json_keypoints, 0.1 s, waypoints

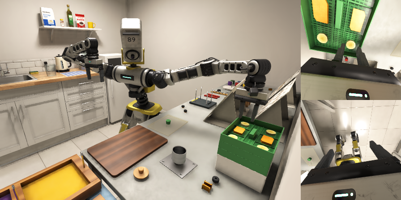R 281 -111 262, 0 0 -100, 0 -100 0, 110. L 177 721 184, 0 0 -100, -19 -98 0, 35. Base. Camera 915 715 486, -78 -51 -35, -55 84 0
{"right": {"points": [281.0, -110.9, 381.7, 281.0, -45.9, 261.8, 281.0, -175.9, 261.7]}, "left": {"points": [176.8, 720.6, 303.7, 171.7, 693.5, 183.6, 182.4, 747.9, 183.7]}, "base": [0.0, 0.0, 0.000]}

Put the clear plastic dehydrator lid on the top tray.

{"right": {"points": [281.0, -110.9, 381.5, 281.0, -45.9, 261.6, 280.9, -175.9, 261.5]}, "left": {"points": [178.6, 712.9, 325.6, 173.5, 686.1, 205.5, 184.2, 740.5, 205.7]}, "base": [0.2, 0.0, 0.000]}
